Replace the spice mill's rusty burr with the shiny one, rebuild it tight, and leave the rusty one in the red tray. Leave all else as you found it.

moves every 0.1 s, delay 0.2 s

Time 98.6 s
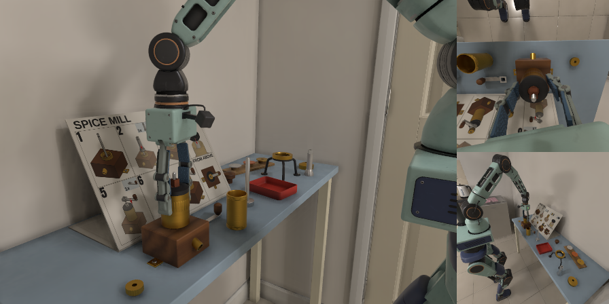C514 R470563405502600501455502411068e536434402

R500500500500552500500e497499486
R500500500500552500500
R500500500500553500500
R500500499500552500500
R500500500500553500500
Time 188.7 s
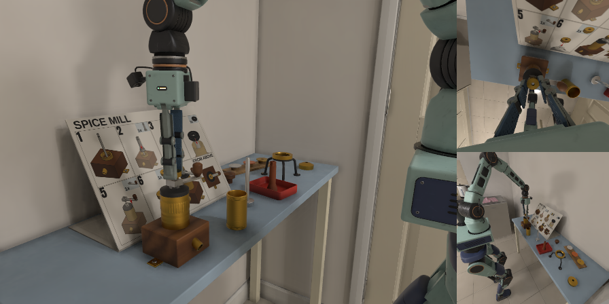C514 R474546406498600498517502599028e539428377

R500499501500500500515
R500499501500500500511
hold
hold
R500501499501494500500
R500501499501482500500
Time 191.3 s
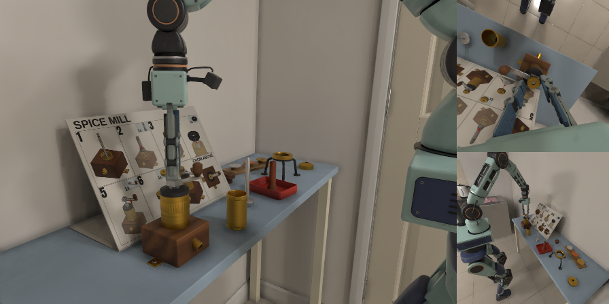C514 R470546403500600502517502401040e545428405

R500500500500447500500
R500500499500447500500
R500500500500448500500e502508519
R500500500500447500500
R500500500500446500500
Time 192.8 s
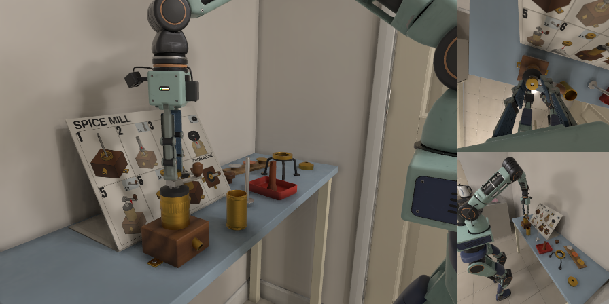C514 R474546407498600498502502600040e548442432

hold
R500500500500501500481
hold
R500500500500500500500
hold
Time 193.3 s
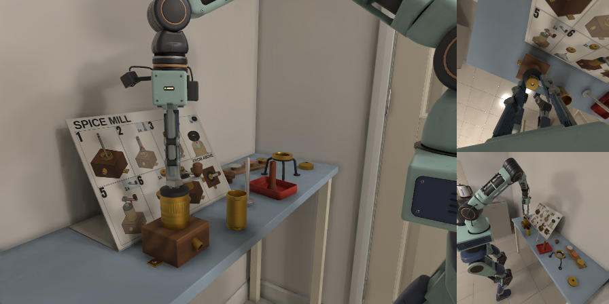C514 R474546407499600498491502600038e548443433

hold
hold
hold
hold
R500500501500514500500
R500500501500529500500
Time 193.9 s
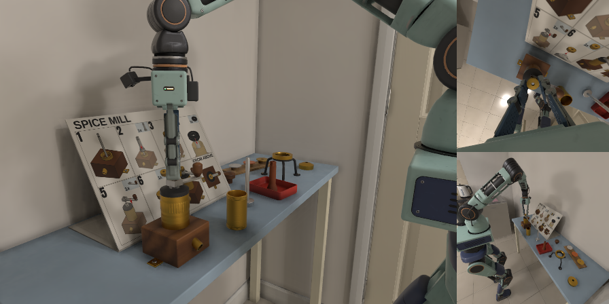C514 R474546406499600498491502600029e548443433

R500500501500541500500
R500499501500549500500
R500500501500553500500
R500500500500553500500
R500500500500554500500e498491485
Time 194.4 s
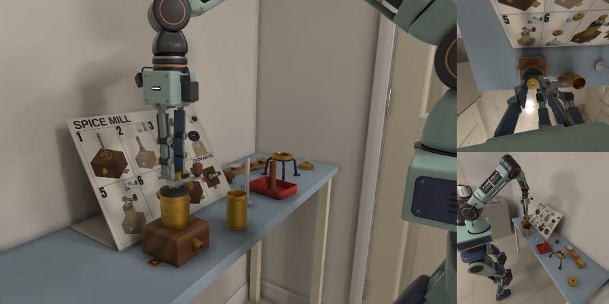C514 R475546405498600499547502588029e547438428

R500500500500553500500
R499500500500553500500
R499500500500554500500
R499500500500553500500
R499500500500553500500
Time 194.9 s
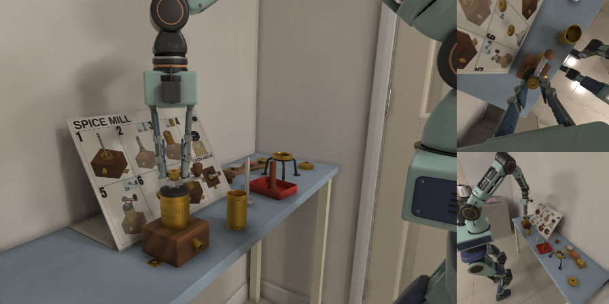C514 R474546403498600501600502506029e546433419

R499500500500553500500
R499500500500553500500
R498500500500553500500
R498500500500553500500
R498500501500553500500
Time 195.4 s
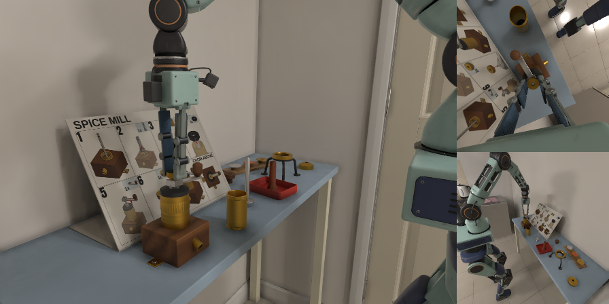C514 R472546403500600502557502418029e545429409

R498500501500553500500
R498500501500553500500
R498500501500553500500
R498500501501553501500
R498500501501553501500e499499488
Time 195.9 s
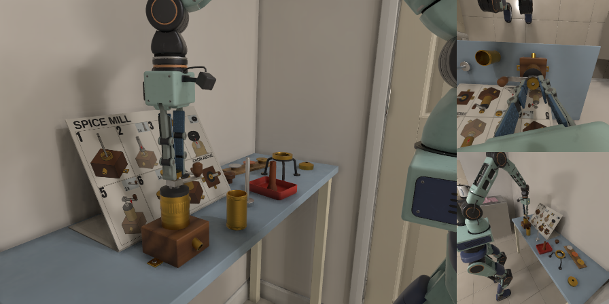C514 R470546404502600501460501408029e543427400

R498500501500553500500
R498500501500552500500
R499500501501547500500
R499500501501540500500
R499500501501533500500
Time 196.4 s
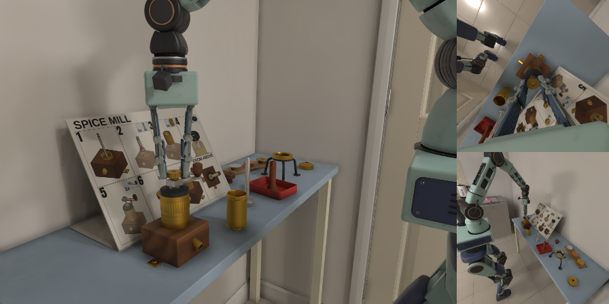C514 R471546406502600498401502485029e542427393

R499500501501527500500
R499500501501522500500
R499500501500518500500
R499500501500515500500
R499500501501513500500
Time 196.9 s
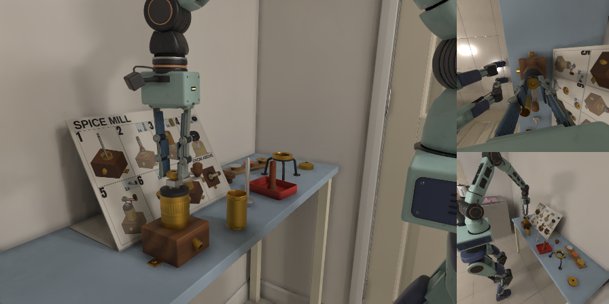C514 R472546407501600498410502543029e541426388

R499500501501514500500
R499500501500514500500
R499500501500510500500
R499500501500506501500
R499500501500505501500
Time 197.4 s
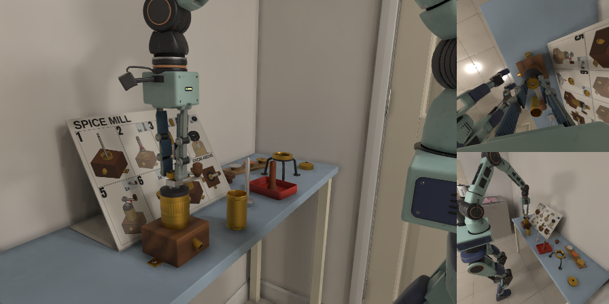C514 R473546407501600498425502566029e541427386

R499500501500505500500
R499500501500504500500
R499500501501505500500
R499500501501508500500
R498500501500511500500
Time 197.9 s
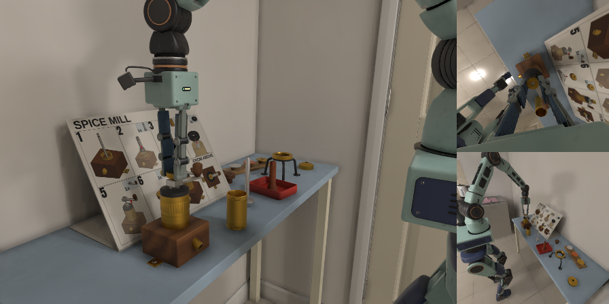C514 R473547407500600497432502573029e541427385

R499500501500513500500
R499500501500514501500
R499500501500510501500
R499500501501507500500
R499500501501505500500
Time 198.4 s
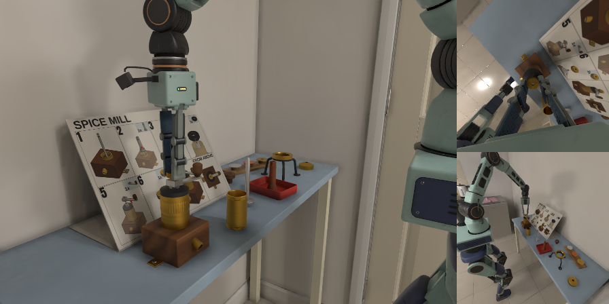C514 R473546407500600497449502586028e540427383

R499500501500505500500
R499500501500505500500
R500500500500499500500
hold
hold
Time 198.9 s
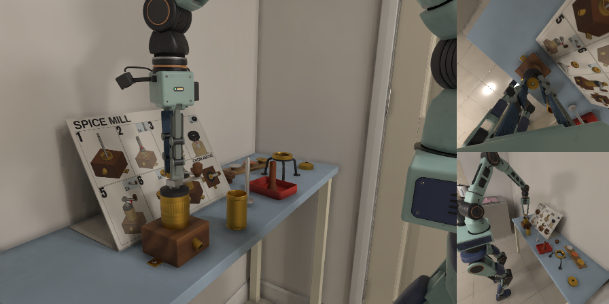C514 R473546407500600498457502590028e540427382

hold
hold
R500500500500499500518
R500499500
R501490500
R502479500500500499516
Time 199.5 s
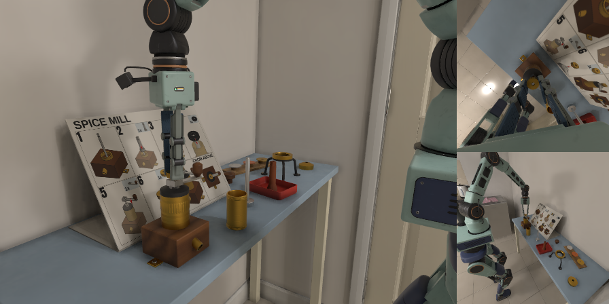C514 R473546407499600498455502589030e540427383

R505471498
R509468495500500500514
R518470488
R526476483500500500508
R531484480
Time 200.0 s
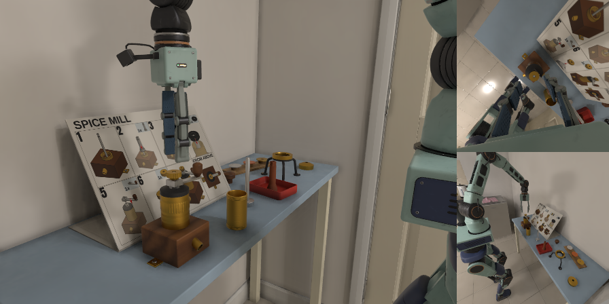C514 R476535406500600498455502589062e547422382

R531491479
R524496483
R516499489
R507501494
R502501498500500499500
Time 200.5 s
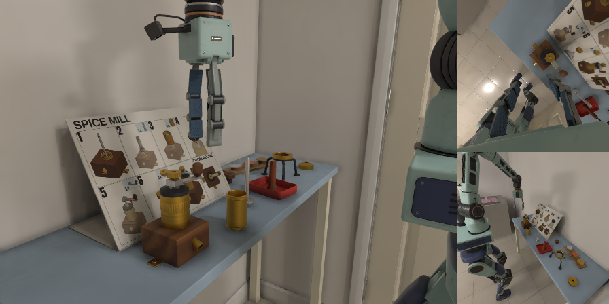C514 R491527396499600498455501589070e564413379

hold
hold
hold
hold
hold
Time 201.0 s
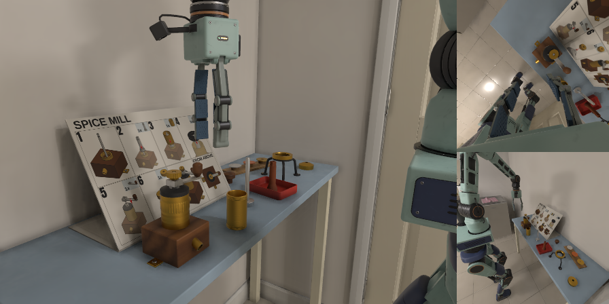C514 R492527394500600498455502589070e565413378

hold
hold
hold
hold
hold
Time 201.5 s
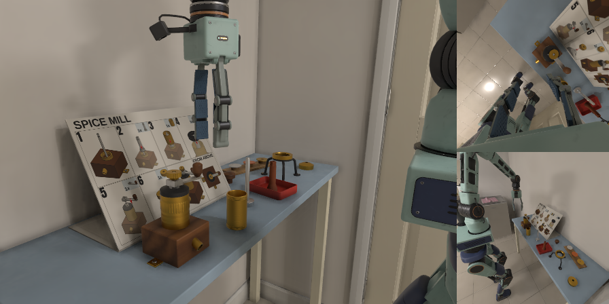C514 R492527395500600498455502589070e565413378

hold
hold
hold
hold
hold
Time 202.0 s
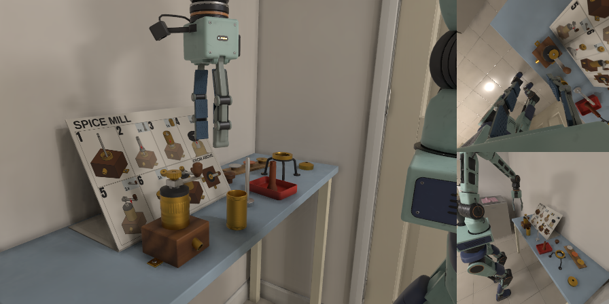C514 R492527395500600498455502589070e565413378

done
